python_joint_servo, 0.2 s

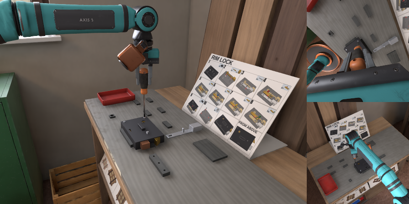R joints -4 9 82 0 89 115, 752 41 206, 0 -1 -100, 93 -37 0, 33. Camera 464 -708 478, 37 84 -41, 92 -40 0
arm.servo_j([-0.061, 0.163, 1.429, -0.006, 1.549, 2.007])
arm.gripper.move(0.033)

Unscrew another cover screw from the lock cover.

arm.servo_j([-0.060, 0.158, 1.441, 0.002, 1.538, 1.613])
arm.gripper.move(0.023)
